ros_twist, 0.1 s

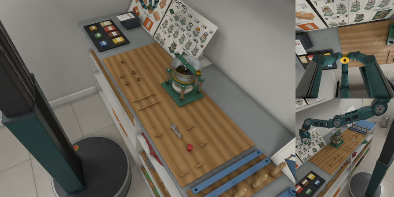R 583 413 299, 1 1 -100, -51 -86 -1, 20, tips 0 -18 152, 16 9 152, -16 9 152. Base. Camera 147 -682 864, 24 61 -76, 93 -36 0

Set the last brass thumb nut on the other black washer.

twist: {linear: {x: 0.000, y: 0.000, z: 0.000}, angular: {x: 0.00, y: 0.00, z: 0.00}}
gripper: {position: 0.005}
thumb: {thumb_x: 0.000, thumb_y: 0.000, thumb_z: 0.000}
index: {index_x: 0.000, index_y: 0.000, index_z: 0.000}
middle: {middle_x: 0.000, middle_y: 0.000, middle_z: 0.000}
cmd_vel: {linear: {x: 0.000, y: 0.000}, angular: {z: 0.00}}
